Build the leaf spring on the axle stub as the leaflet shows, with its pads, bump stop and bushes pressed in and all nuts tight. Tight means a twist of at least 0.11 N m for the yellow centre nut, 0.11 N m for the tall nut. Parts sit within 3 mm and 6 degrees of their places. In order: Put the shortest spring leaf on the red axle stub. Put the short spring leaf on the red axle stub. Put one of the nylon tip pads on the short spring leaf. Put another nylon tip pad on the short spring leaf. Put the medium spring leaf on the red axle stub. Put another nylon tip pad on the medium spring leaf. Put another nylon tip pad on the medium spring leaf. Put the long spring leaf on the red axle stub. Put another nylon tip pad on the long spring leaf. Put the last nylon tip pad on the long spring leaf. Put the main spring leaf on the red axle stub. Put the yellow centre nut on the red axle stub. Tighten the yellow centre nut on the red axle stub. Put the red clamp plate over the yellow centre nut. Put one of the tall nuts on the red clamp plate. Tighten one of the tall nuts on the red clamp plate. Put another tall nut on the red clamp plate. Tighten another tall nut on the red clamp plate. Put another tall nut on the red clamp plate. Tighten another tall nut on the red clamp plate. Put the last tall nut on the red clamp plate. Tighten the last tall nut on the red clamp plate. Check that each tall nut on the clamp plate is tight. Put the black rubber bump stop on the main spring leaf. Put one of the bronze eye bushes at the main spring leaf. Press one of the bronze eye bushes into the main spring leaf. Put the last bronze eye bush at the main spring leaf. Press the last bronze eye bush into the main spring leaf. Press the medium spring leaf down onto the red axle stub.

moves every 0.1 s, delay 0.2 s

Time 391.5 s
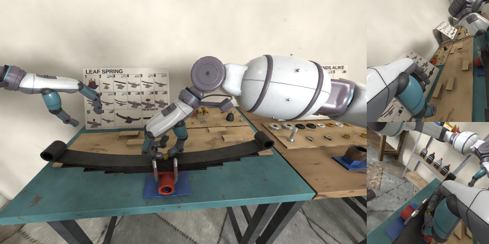C531 R482573325493600497406493467002t525541633i527573635m509555590e616534310 L412555357519597518431526432057t521481653i530403655m506404655e329522232 E496531

R501501500500518500500t500505498i500496498m500500497
R501501500500520500500i500495498m500500497
R501501500500521500500t501505498i501494498
R501501500501521500500t501506498m500500498
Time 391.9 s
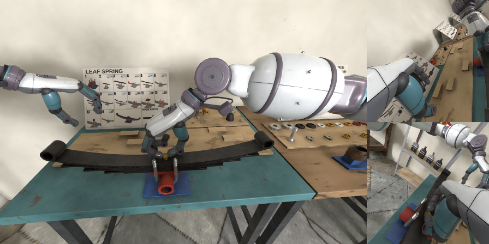C531 R482573325494600498401493485002t524541633i527573635m509555586e619530308 L412555357519596518431526432057t521481653i530403655m506404655e329522232 E496531

R501501500501520501500t501507497i501493497e509485490
R501501499500520501500 Le500499499
R501501499500516501500t501508497i501493497e505489494
R501502499500508500500t502509496i502492496
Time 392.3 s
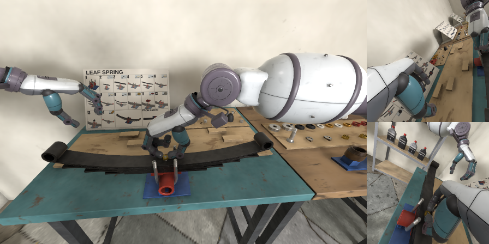C531 R482575326493600501401493515002t524542633i527573635m509555584e623527304 L412557357519596519431526432057t521481653i530403655m506404655e329524233 E496531

Ri502490495
Rt502509496i502490495
hold
Rt501505498i501494498
